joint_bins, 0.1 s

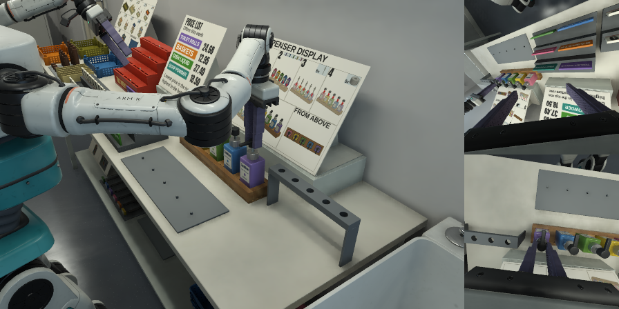R joints 85 58 -74 83 -94 101 -138, 505 -390 982, 0 1 -100, 31 95 1, 23. L joints 92 55 -74 91 -67 74 -164, 539 174 1090, 21 -60 -77, 41 77 -48, 128. Torso joints 366. Base. Camera -177 -895 1445, 66 55 -51, 64 -77 0

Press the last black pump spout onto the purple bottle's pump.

128 128 128 128 128 128 128 80 128 128 128 128 128 128 128 255 128 128 128 128
